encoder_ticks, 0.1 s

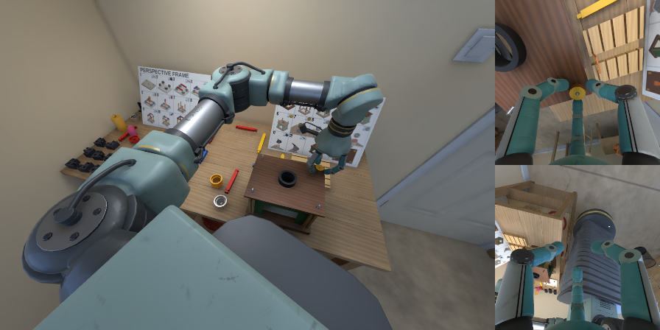R joints 4 124 -8 108 -68 89 -19, 336 -428 321, 0 29 -96, -100 0 0, 49, tips 0 -33 147, 28 16 147, -28 16 146. L joints 92 19 -88 94 -125 113 67, 500 45 179, 0 0 -100, 88 48 0, 33, tips 0 25 147, 21 -12 146, -21 -12 147. Torso joints 327. Base. Head 35 50. Camera 88 42 598, 52 37 -77, 57 -82 0
2093,3456,1962,3277,1280,3064,1830,49,0,-33,147,28,16,147,-28,16,146,3094,2264,1046,3116,623,3333,2806,33,0,25,147,21,-12,146,-21,-12,147,327,0,0,2048,2446,2618

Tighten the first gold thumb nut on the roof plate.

2093,3457,1962,3276,1281,3066,1829,49,0,-32,147,28,16,147,-28,16,146,3057,2263,1104,3120,554,3398,3195,33,0,24,147,21,-12,146,-21,-11,147,327,0,0,2048,2446,2618
